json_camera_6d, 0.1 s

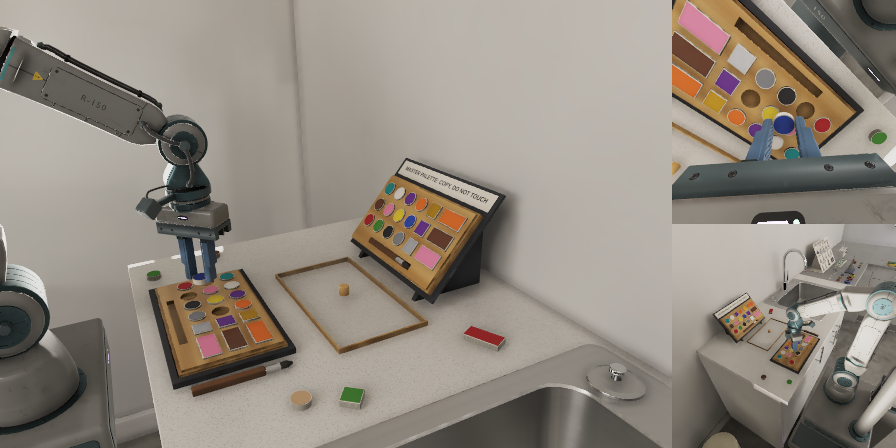R -226 81 853, 4 93 37, -94 -10 33, 27. Base. Camera 447, -4 -93 -36
{"arm": {"position": [-0.226, 0.081, 0.853], "rotation": [-0.346, 0.359, -0.867, -0.937, -0.097, 0.334], "gripper": 0.027}, "base": [0.000, 0.000, 0.000]}

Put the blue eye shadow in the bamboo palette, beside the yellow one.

{"arm": {"position": [-0.200, 0.102, 0.830], "rotation": [-0.347, 0.355, -0.868, -0.937, -0.091, 0.337], "gripper": 0.024}, "base": [0.000, 0.000, 0.000]}
